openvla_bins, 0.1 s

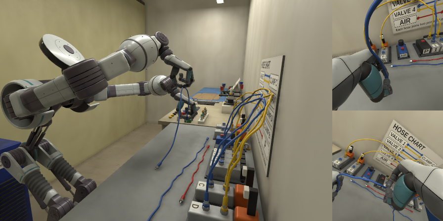R 83 -111 1028, 3 98 19, 93 4 -36, 0, tips 24 47 134, 28 66 136, 9 56 79. L 126 56 1232, -1 100 -5, -100 -1 1, 0, tips 24 -42 132, 27 -70 135, 9 -56 79. Base. Camera 433, 1 -97 -22

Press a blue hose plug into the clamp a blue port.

139 123 136 127 129 128 0 128 128 128 128 128 128 128 128 128 145 125 136 123 122 126 0 128 128 128 128 128 128 128 128 128 128 128 128
